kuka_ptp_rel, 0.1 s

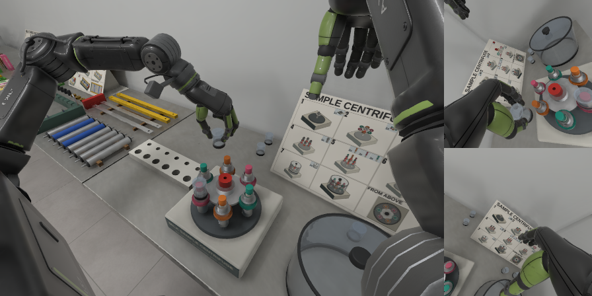R joints 131 34 -84 70 -89 99 -144, 519 -211 422, 0 0 -100, 100 0 0, 96, tips 15 -12 123, 21 106 124, 4 106 125, -13 107 122, -28 104 102. L joints 125 29 -103 96 112 -53 7, 479 3 240, 9 1 -100, -52 85 -4, 23, tips 15 -27 124, 24 -63 125, 6 -66 125, -11 -42 56, -22 -42 51. Torso joints 328. Base. Camera 164 -307 550, 57 54 -62, 67 -74 -3

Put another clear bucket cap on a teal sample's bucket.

R: PTP_REL {A1 0.00, A2 -0.04, A3 0.00, A4 -0.07, A5 0.00, A6 0.00, A7 -0.03}
L: PTP_REL {A1 2.21, A2 0.12, A3 -0.61, A4 3.34, A5 -1.80, A6 0.28, A7 4.76}
L: GRIP(7.9)
